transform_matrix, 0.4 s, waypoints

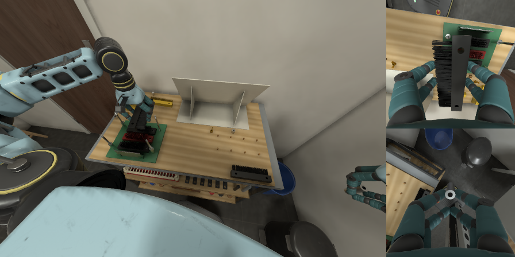R 348 -354 234, 0 0 -100, -68 -73 0, 12, tips 18 -14 131, 19 13 131, -19 5 128, -19 -7 128. L 348 345 233, 0 0 -100, -36 93 0, 50, tips 19 33 131, 19 -33 131, -19 -33 131, -19 33 131. Base. Head 23 54. Camera 119 27 609, 54 23 -81, 39 -92 0
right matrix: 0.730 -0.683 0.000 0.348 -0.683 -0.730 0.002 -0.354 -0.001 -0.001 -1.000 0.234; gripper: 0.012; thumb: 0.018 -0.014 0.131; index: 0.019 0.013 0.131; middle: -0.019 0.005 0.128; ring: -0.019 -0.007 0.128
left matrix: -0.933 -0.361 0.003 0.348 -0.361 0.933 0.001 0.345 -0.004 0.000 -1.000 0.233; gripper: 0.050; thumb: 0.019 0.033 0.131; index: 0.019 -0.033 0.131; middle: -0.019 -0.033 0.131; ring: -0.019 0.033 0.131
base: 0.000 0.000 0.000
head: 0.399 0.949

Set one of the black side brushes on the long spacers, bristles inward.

right matrix: 0.730 -0.683 0.000 0.348 -0.683 -0.730 0.003 -0.354 -0.002 -0.002 -1.000 0.234; gripper: 0.000; thumb: 0.018 -0.006 0.128; index: 0.019 0.000 0.125; middle: -0.019 0.000 0.126; ring: -0.019 -0.003 0.126
left matrix: -0.932 -0.362 0.003 0.348 -0.362 0.932 0.002 0.346 -0.004 0.001 -1.000 0.233; gripper: 0.036; thumb: 0.019 0.019 0.128; index: 0.019 -0.011 0.126; middle: -0.019 -0.010 0.126; ring: -0.019 0.011 0.126
base: -0.009 0.059 0.073
head: 0.398 0.948
